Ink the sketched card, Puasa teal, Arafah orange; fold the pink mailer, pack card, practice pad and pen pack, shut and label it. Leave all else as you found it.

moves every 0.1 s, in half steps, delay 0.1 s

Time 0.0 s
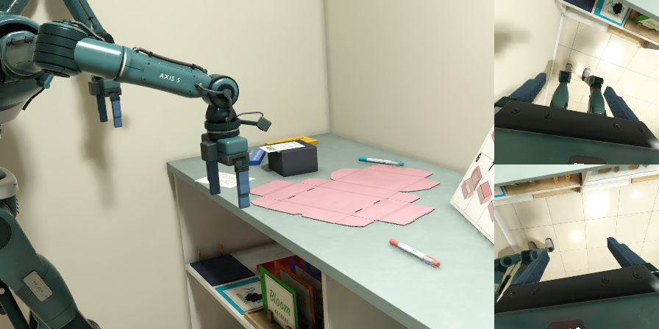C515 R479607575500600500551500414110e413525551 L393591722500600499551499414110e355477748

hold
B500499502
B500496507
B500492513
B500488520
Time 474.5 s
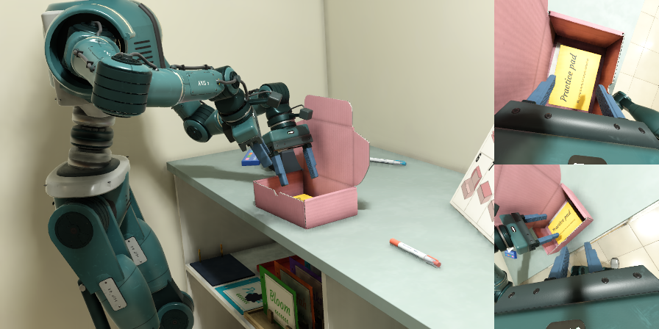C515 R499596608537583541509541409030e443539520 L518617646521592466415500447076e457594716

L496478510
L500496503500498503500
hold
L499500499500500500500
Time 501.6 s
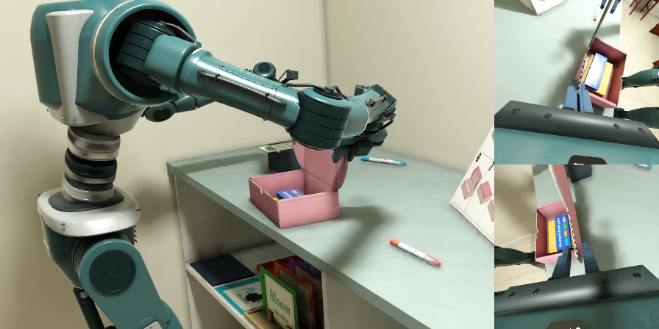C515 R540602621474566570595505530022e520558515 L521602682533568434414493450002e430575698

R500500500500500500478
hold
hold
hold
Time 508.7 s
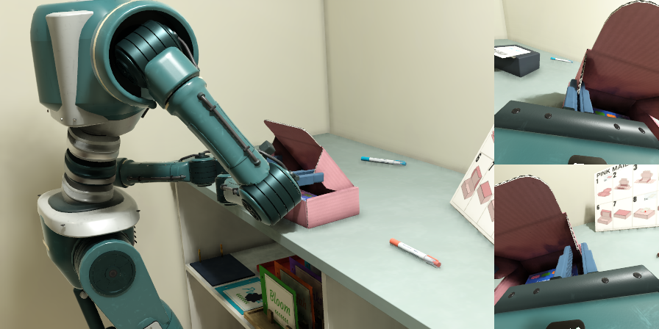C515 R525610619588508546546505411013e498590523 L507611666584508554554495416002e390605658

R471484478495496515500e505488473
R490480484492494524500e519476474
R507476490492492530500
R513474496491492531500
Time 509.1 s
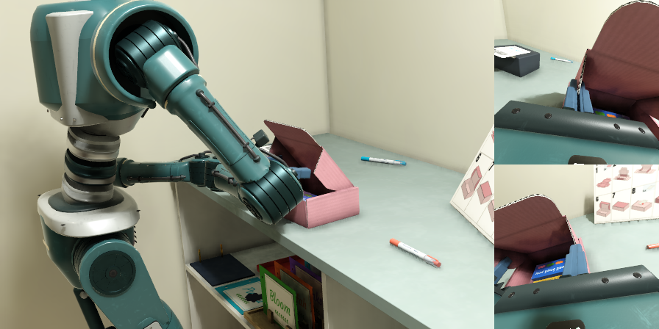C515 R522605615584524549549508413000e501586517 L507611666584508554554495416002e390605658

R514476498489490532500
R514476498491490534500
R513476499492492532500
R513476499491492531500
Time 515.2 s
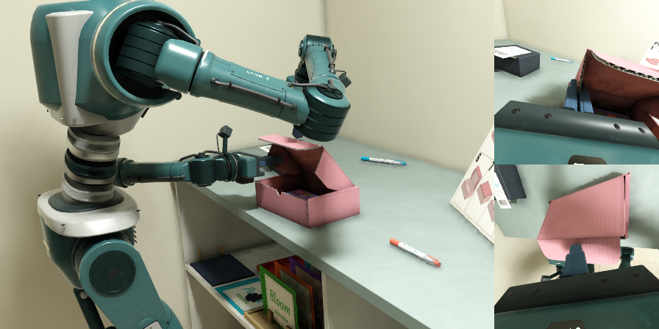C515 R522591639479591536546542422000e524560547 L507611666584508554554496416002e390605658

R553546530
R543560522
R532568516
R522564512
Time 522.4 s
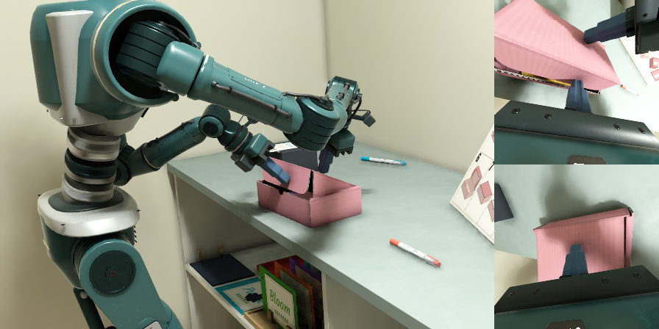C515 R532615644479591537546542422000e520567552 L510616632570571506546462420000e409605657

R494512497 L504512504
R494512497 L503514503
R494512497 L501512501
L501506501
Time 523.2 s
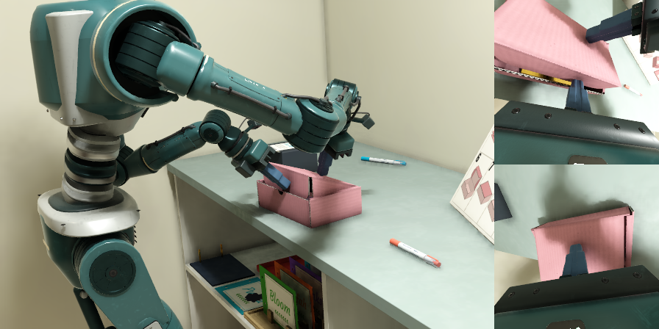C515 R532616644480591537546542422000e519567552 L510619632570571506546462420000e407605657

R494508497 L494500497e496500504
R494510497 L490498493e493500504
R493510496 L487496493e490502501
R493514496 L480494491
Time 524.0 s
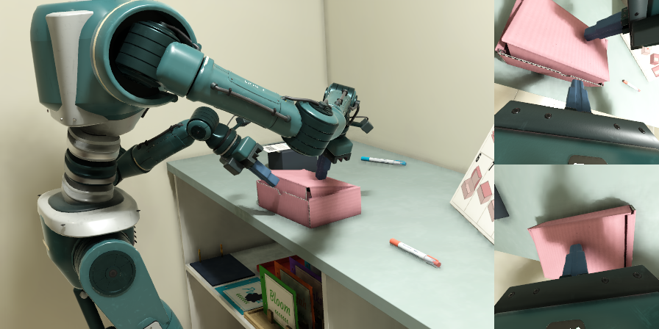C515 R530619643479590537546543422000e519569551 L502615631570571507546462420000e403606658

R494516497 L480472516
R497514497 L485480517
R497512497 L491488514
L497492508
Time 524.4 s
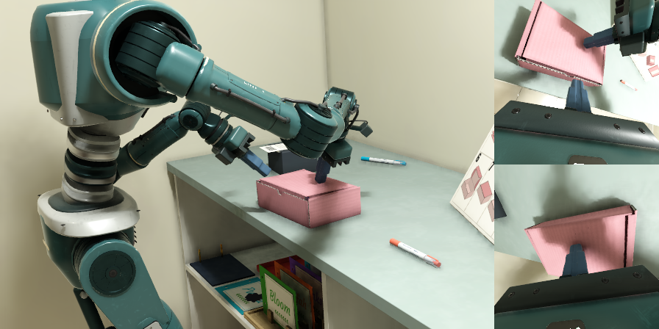C515 R530621643479590537546543422000e518570551 L499610634570571507546462420000e401605660

hold
hold
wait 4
L500500497
hold
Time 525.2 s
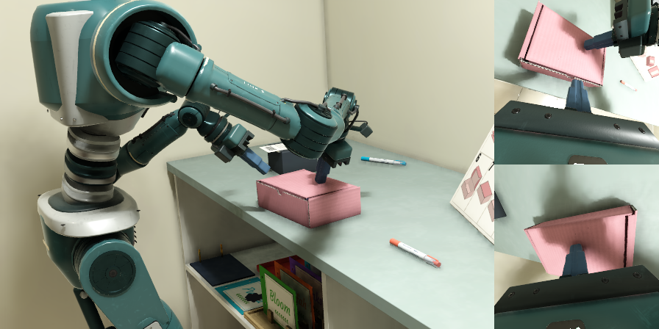C515 R530621643479590537546543422000e518570551 L499610634570571507546462420000e401605660

L500500500
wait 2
R499510499
R499512499
R500512500
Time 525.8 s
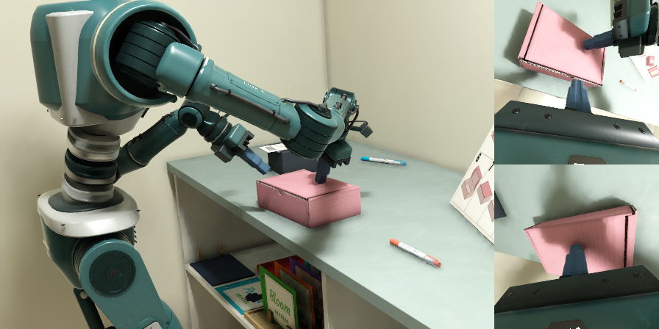C515 R530621643479590537546543422000e518570551 L499610634570571507547462420000e401605660

R501510499
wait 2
R500506500
R500500500
R501488499
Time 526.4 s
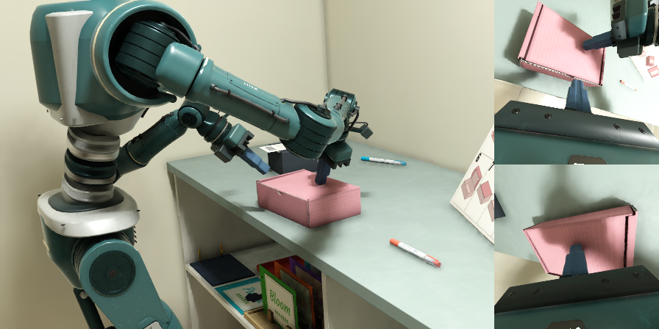C515 R530622643479590537546543422000e518570551 L499610634570571507547462420000e401605660

R501476499
R507462504
R514454509
R518456513
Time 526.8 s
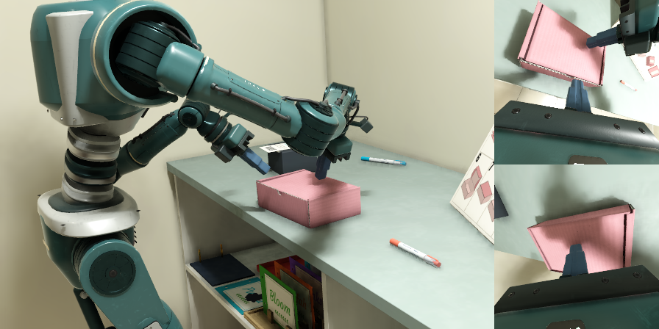C515 R531616644479591537546542422000e520567552 L499610634570571507547462420000e401605660

R519466515
R515476513
R511484509
hold
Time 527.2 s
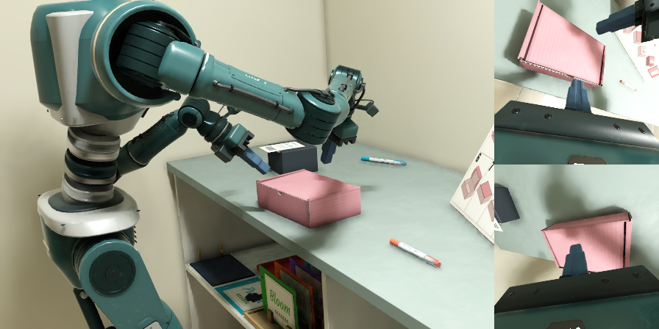C515 R535609646479591537546542422000e521563555 L499610634570571507547462420000e401605660

hold
hold
hold
L500502511506502500526
L497500525514506500500
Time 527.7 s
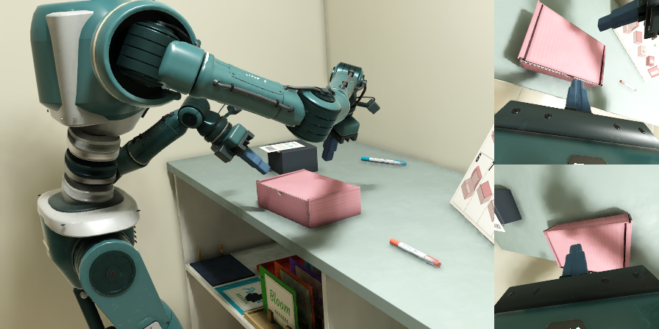C515 R535608647479591537546542422000e521563556 L499610634570571507546462420000e401605661

L495498538523508501500
L495498547528510501500
L494498552530510499500
L493498554530510499500e487480553
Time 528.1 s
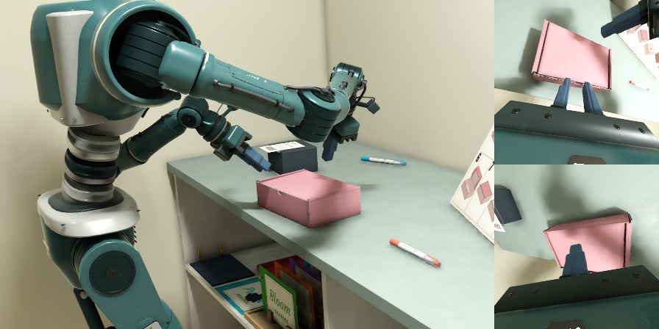C515 R535608647479591537546542422000e521563555 L498609643570569515541478411026e399602670

L492498552531510501500
L492498552531512501500
L492500552531512501500
L492498552531510501500
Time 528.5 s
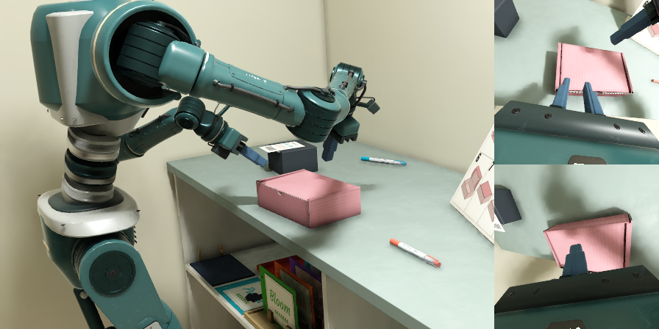C515 R535608647479591537546542422000e521563555 L496609655572565524533499405026e396597680

L495498549530510499500
L496498551530512499500
L494498552531510501500
L493496551531510501500
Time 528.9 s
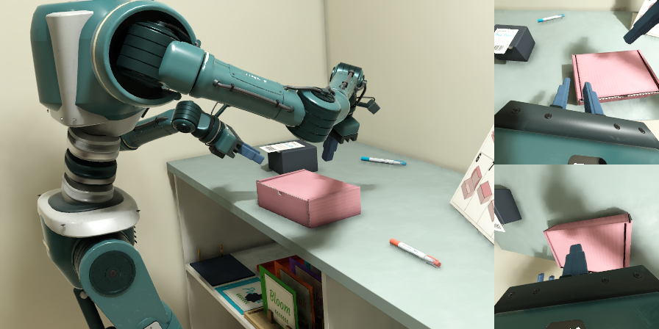C515 R535608647479591537546542422000e521563555 L495608666575558533525522406026e391591689

L493496551530510499500
L494496552530510499500e481462538
L493498551531512501500
L495498549531512501500
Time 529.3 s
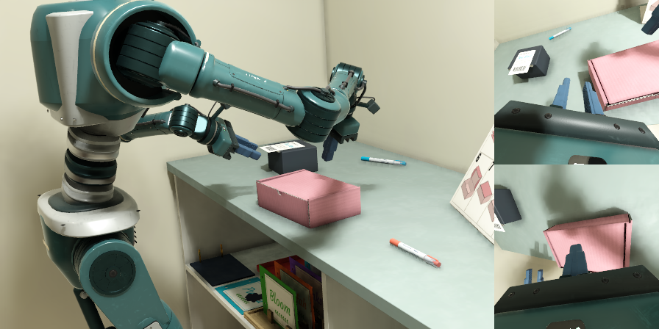C515 R535608647479591537546542422000e521563555 L494607677578549539517543412026e387583697

L495496549530510499500
L493496551530510499500
L493498551531510501500
L495500549531510501500
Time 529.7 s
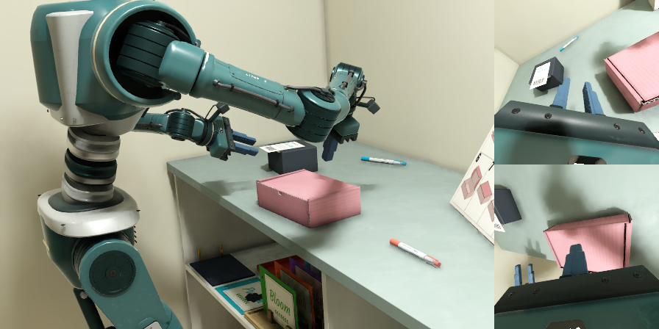C515 R535608647479591537546542422000e521563555 L492606688581540543510563423026e382576702

L496502548530512502500
L495504549530512499500
L496508551530510499500
L496510551531510501500
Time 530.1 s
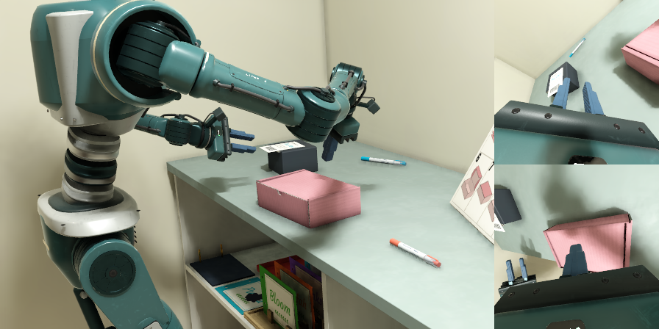C515 R535608647479591537546542422000e521563555 L491607699585530544504579439026e378570705

L497512549531510501500
L500516550530510499500
L502520551530512499500
L504522551531512501500e504496504
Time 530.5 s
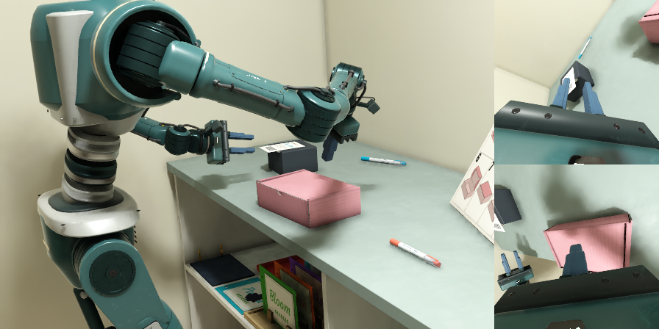C515 R535608647479591537546542422000e521563555 L491610710588519543500591459026e377568705

L506524552531510501500
L504524554530510499500
L503528552528510501500
L504526548528510501500
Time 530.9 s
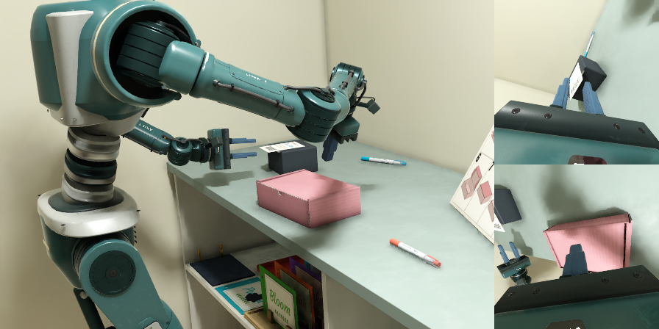C515 R535608647479591537546542422000e521563555 L492616722592510539497598482026e379570705

L503520538524508502500
L502512528517506500500
L501506513508504500500
L501502504
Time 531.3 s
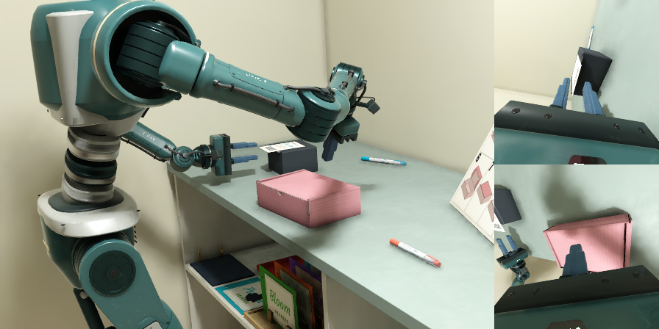C515 R535608647479591537546542422000e521563555 L493620729594505535496600497026e382571705

hold
hold
L506500503500500500490
L513500505
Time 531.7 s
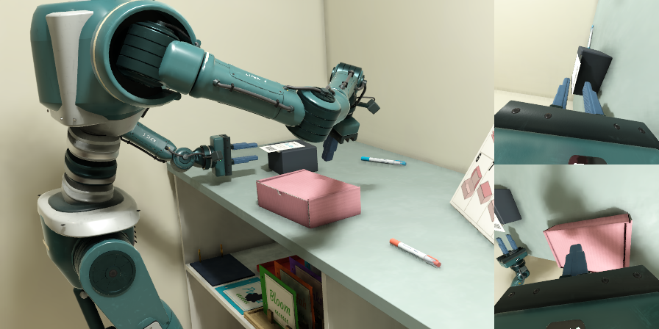C515 R535608647479591537546542422000e521563555 L493620729594505534496600498021e383571705

L520500509
L524500513
L527500513
L527502511
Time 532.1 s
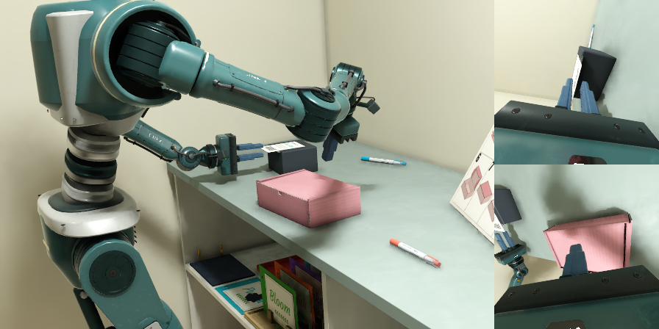C515 R535608647479591537546542422000e521563555 L498620732594504534496600498016e387573705

L521502508
L517500506
hold
hold
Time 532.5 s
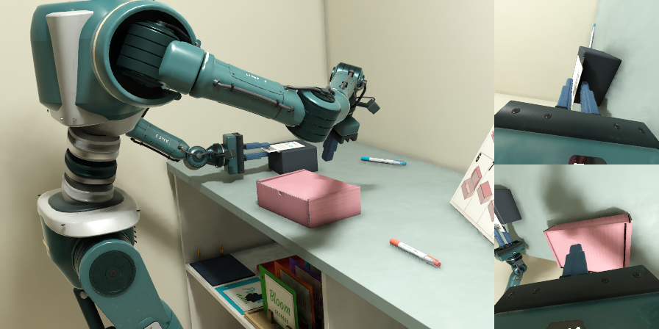C515 R535608647479591537546542422000e521563555 L502620733594505534496600498016e390575705

hold
L500500500500500500484
hold
hold
hold
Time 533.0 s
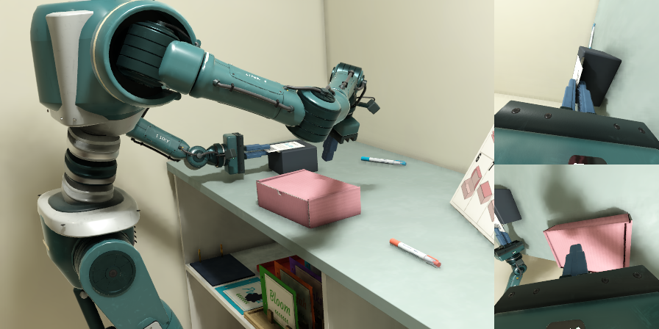C515 R535608647479591537546542422000e521563556 L502619733594504534496600498000e390574705

hold
L500504500
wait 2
L500500500
L499496501
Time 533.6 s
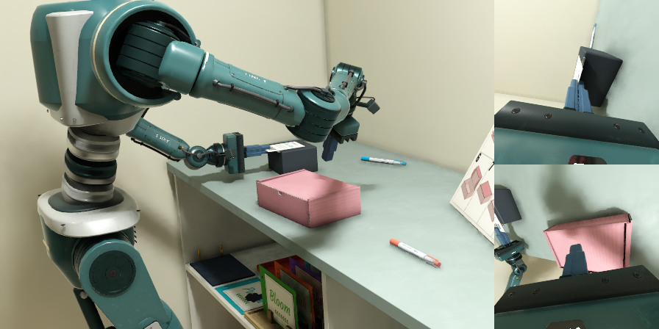C515 R535608647479591537546542422000e521563555 L502619733594504534496600498000e390574705

L497488500
L496484498
L493482498
L493480498
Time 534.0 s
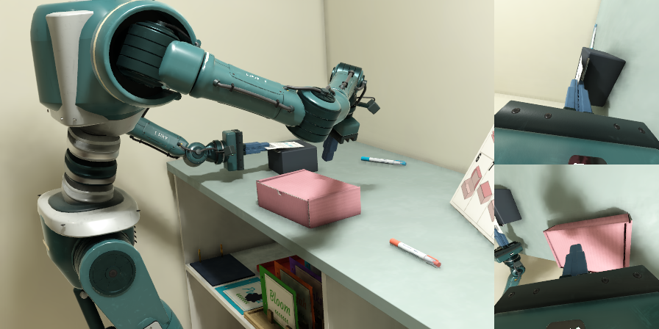C515 R535608647479591537546542422000e521563555 L501616733594505534496600498000e388573706

L492480497
L489480497
L490484496
L493490498
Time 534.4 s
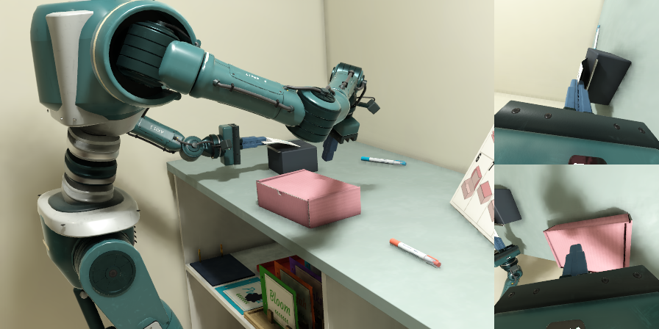C515 R535608647479591537546542422000e521563555 L499612732594505534496600498000e384570707

L497494500
hold
hold
hold
L496492498
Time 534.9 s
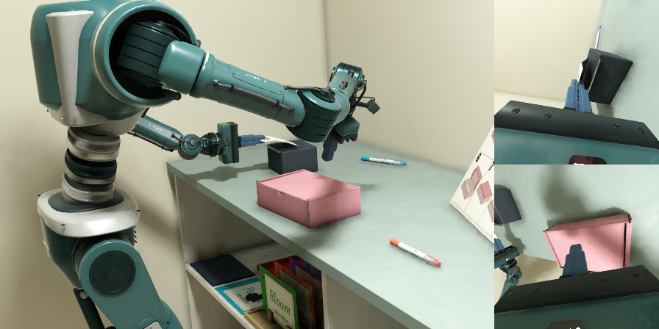C515 R535608647479591537546542422000e521563555 L499612732594505534496600498000e384569707

L490482496
L487470495
L489462494
L488456490
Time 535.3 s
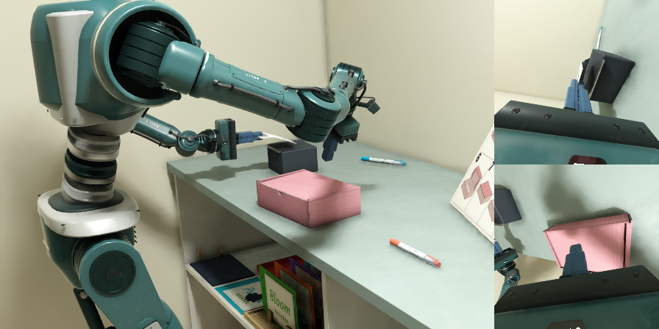C515 R535608647479591537546542422000e521563555 L497608732594505534496600498000e381566708

L488456484501498499500
L492464472501496499500
L497476459
L503486451500496497500
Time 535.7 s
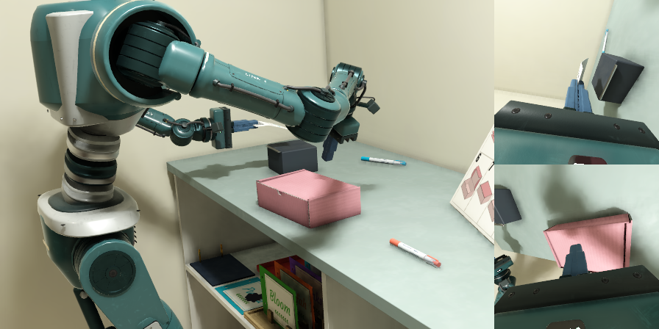C515 R535608647479591537546542422000e521563555 L494598726593504536496600498000e377560709

L506496445500494497500
L507500444501494499500
L508500442501496499500e512524492
L508500442500496497500
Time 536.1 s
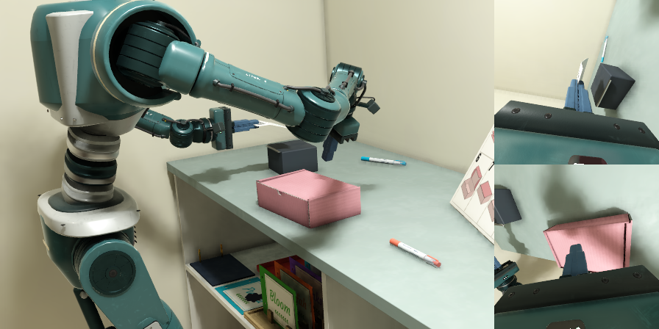C515 R535608647479591537546542422000e521563556 L495597714592503540497600499000e378565707

L508498445500494497500
L507500446501494499500
L507500446501496499500
L507500455500496500500
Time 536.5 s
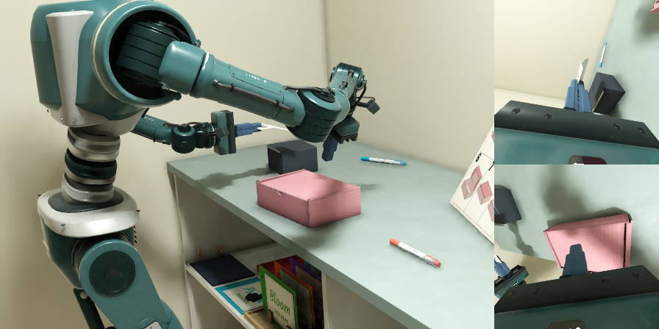C515 R535608647479591537546542422000e521563556 L497597702590501543499600499000e381573704

L505498468
L502498484
L500500494500500497500
hold
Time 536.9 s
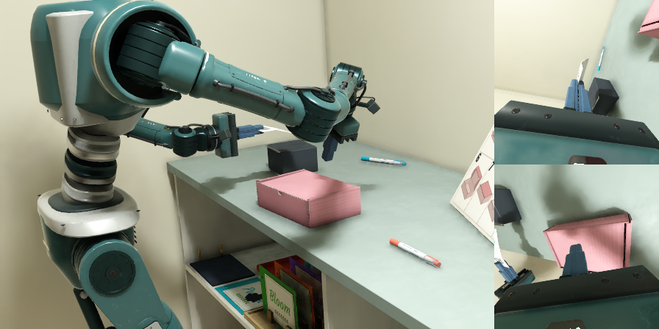C515 R535608647479591537546542422000e521563555 L498597696589501545499600499000e382576702

L500502500500500500500
hold
L501500499
L503502486
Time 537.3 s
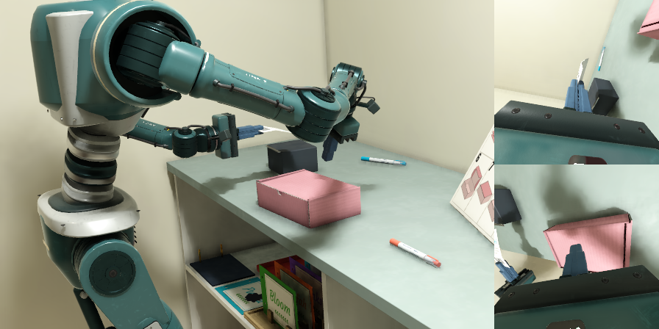C515 R535608647479591537546542422000e521563555 L498597696589501545500600499000e383576702

L505504470499498501500
L508506451
L510508438500498503500e525536474
L513508435500498503500
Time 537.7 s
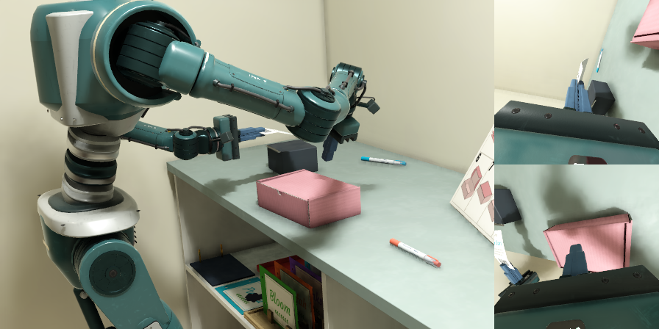C515 R535608647479591537546542422000e521563555 L499598688589502546499600498000e386582697

L516508435497498503500
L514510434497498503500
L513510432500498503500
L513510435500496503500
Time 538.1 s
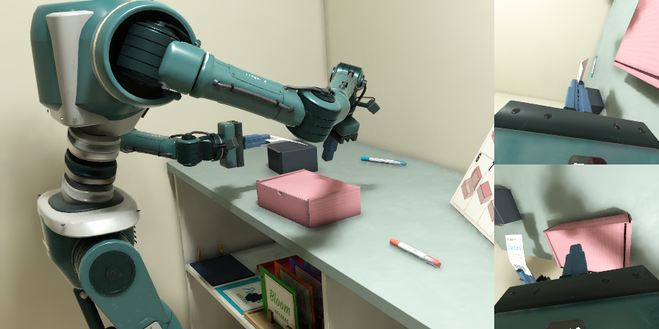C515 R535608647479591537546542422000e521563555 L502600674588504547497600497000e392592688

L513510435
L514508437497498503500e531528457
L514508440e532524458
L518508444499498501500e531524457
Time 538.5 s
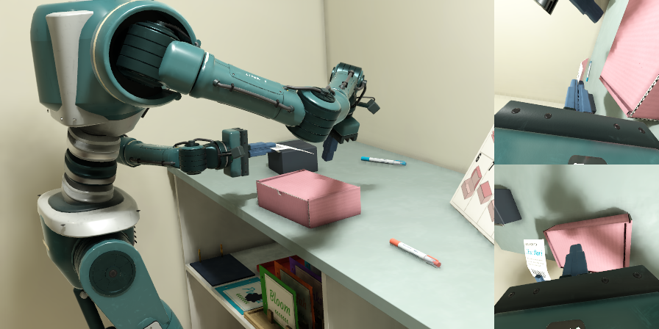C515 R535608647479591537546542422000e521563556 L505602659587507549495600496000e399598678

L518510447
L521510450500500503500
L522510454
L524510458499498501500
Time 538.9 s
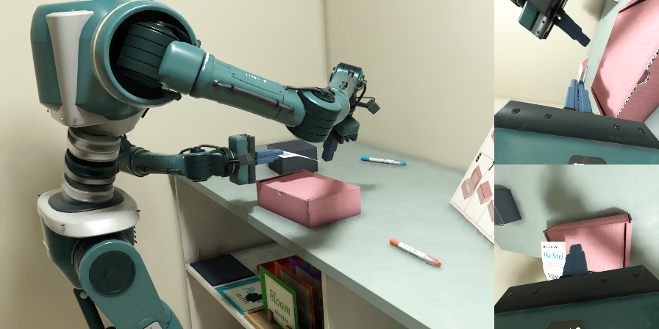C515 R535608647479591537546542422000e521563556 L510604648586508550493600496000e405603668

L525512460
L524512461499500501500
L522512462
L519510471
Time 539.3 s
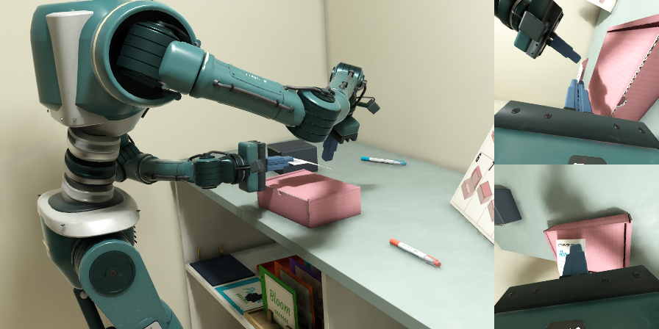C515 R535608647479591537546542422000e521563556 L515607639586509551493600495000e411605660

L513506479
hold
hold
L500500500
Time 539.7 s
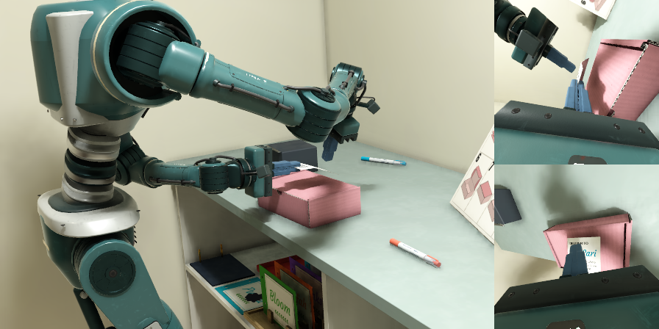C515 R535608647479591537546542422000e521563555 L517608635586509551492600495000e413605657

hold
hold
L501506501
R497500500 L500512503
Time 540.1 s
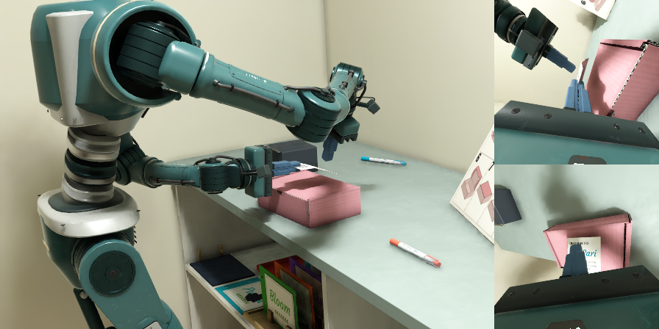C515 R535608647479591537546542422000e521563555 L517608635586509551492600495000e413605657

R497502500 L499516501
R499504501 L500518500
R499506501 L501518499
R497510500 L500518500499498501500e506498500
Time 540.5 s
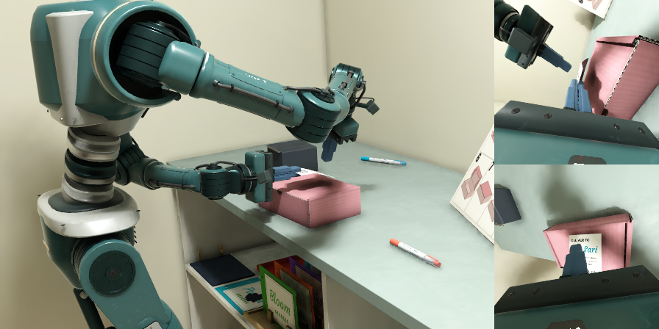C515 R535609647479591537546542422000e520564556 L517612636586509551493600495000e412605657

R496514501 L497516497497498506500
R496518501 L497514497494500511500
R494522503 L496512498491500514500
R493524501 L497512500491500514500
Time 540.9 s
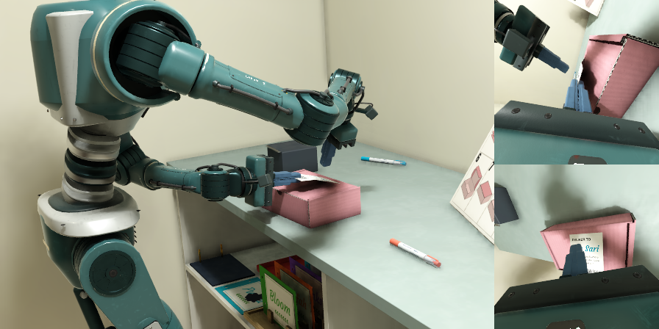C515 R534613647479591537546542422000e519566556 L517615635584517551486598490000e412605656

R493524501 L497512500491500514500
R494524503e497504500 L499512499493500513500
R496522501
R497518500
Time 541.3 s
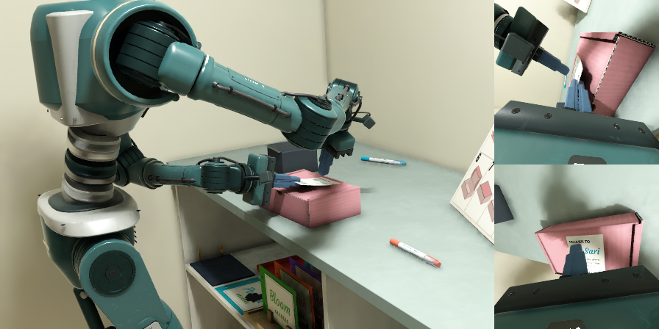C515 R532618647479591537546542422000e519567556 L517617635583527550478596486000e412605656

R499516501
R501514501
R500514500
R500510500
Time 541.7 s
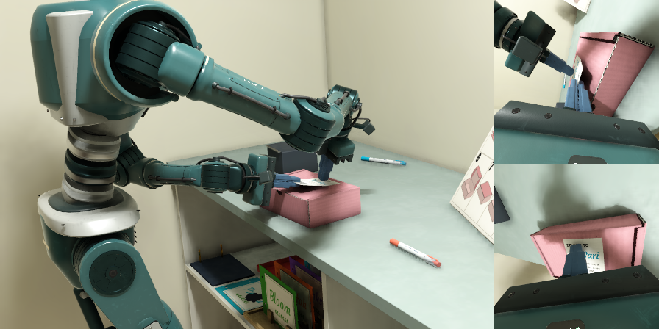C515 R532621648479591537546542422000e518568556 L517617635583526550478596486000e412605656

R499506501
hold
hold
R500506500 L499500499500500500514
L499498499500500500509
